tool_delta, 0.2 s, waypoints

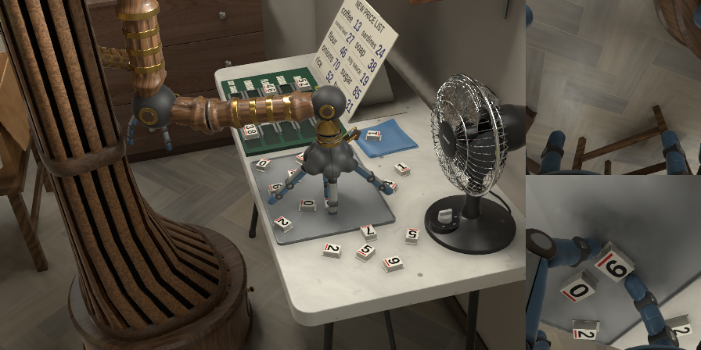R 90 1008 1266, 0 100 0, 4 0 -100, 45, tips 0 -32 179, 146 0 157, 0 32 179, -146 0 158. L -477 1207 1982, 0 100 0, 44 0 -90, 195, tips 0 110 179, 110 0 179, 0 -110 179, -110 0 179. Base. Camera 1774, -5 58 81, 100 8 0

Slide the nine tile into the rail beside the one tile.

R500500503500500500501t500500500i499500500m500500500r500500500 L500500500 B500500500
